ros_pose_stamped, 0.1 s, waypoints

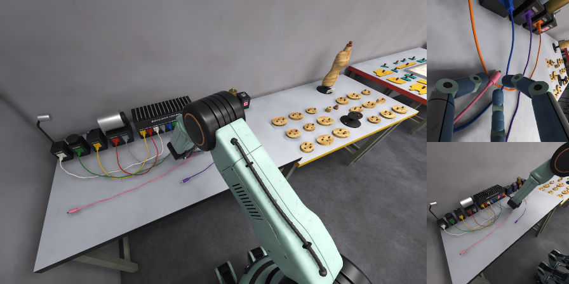R 617 -10 38, 52 -66 -54, -57 -74 35, 21, tips 0 -25 147, 13 8 147, -14 8 147. Base. Camera 47 182 681, 62 -24 -75, -37 -93 0
pose: {position: {x: 0.6169, y: -0.0103, z: 0.0376}, orientation: {x: 0.854, y: -0.205, z: 0.375, w: 0.296}}
gripper: {position: 0.0214}
thumb: {thumb_x: 0.0000, thumb_y: -0.0247, thumb_z: 0.1468}
index: {index_x: 0.0135, index_y: 0.0077, index_z: 0.1466}
middle: {middle_x: -0.0137, middle_y: 0.0080, middle_z: 0.1467}
base: {forward: 0.0000, left: 0.0000, turn_left: 0.000}

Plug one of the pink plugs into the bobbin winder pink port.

pose: {position: {x: 0.6167, y: -0.0094, z: 0.0320}, orientation: {x: 0.844, y: -0.201, z: 0.363, w: 0.340}}
gripper: {position: 0.0223}
thumb: {thumb_x: 0.0000, thumb_y: -0.0248, thumb_z: 0.1467}
index: {index_x: 0.0141, index_y: 0.0081, index_z: 0.1465}
middle: {middle_x: -0.0141, middle_y: 0.0086, middle_z: 0.1462}
base: {forward: -0.0006, left: 0.0000, turn_left: 0.000}
